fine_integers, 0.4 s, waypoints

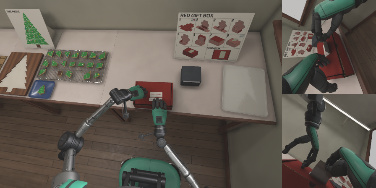R 549 -38 943, 90 15 -41, 40 6 91, 0, tips 15 43 124, 21 54 125, 4 53 125, -12 47 120, -28 51 109. L 583 78 905, 28 23 -93, -38 92 11, 69, tips 15 -5 124, 21 -89 125, 4 -89 125, -12 -90 122, -28 -91 109. Base. Camera 267 -93 1764, 36 16 -92, 13 -98 -12
54926,-3764,94292,14126,16502,10738,0,1457,4261,12401,2061,5359,12520,410,5338,12534,-1236,4687,12031,-2754,5088,10917,58276,7836,90461,-5145,27616,2547,6933,1467,-479,12415,2059,-8892,12527,388,-8932,12523,-1246,-8966,12155,-2817,-9115,10859,0,0,0

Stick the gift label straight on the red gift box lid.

54981,-3757,94874,14067,16458,10766,0,1635,5590,11893,2003,4385,12135,459,4974,12311,-1265,4834,12170,-2742,5135,10919,58214,7872,90191,-5006,27572,2755,6970,1472,-456,12414,2162,-8998,12533,391,-8947,12525,-1243,-8982,12155,-2804,-9122,10879,-4,-2,-1
